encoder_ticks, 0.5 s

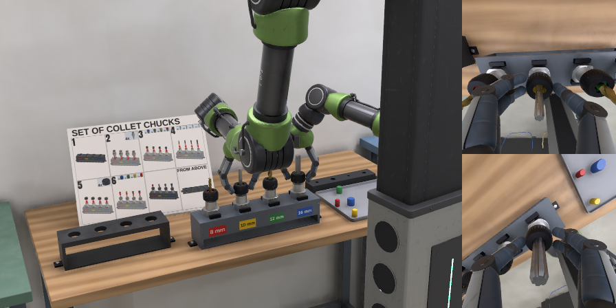R joints -11 -5 102 26 -68 137, 469 -98 969, -1 -1 -100, -62 -78 1, 42, tips 0 -30 145, 12 29 147, -12 29 147. L joints -10 9 86 40 -98 89, 496 79 968, -1 1 -100, -28 -96 -1, 41, tips 0 30 145, 12 -28 147, -12 -28 147. Torso joints 821. Base. Camera -956 954 1690, 81 -47 -35, -51 -86 -3
1917,1994,3212,2344,1279,3602,42,0,-30,145,12,29,147,-12,29,147,1935,2153,3028,2500,930,3060,41,0,30,145,12,-28,147,-12,-28,147,821,0,0,2048

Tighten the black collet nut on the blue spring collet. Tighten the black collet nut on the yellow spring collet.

1955,2117,3075,2498,849,2973,44,0,-31,145,12,30,147,-12,30,147,1883,2038,3165,2278,1335,3729,45,0,31,145,12,-30,147,-12,-30,147,821,0,0,2048
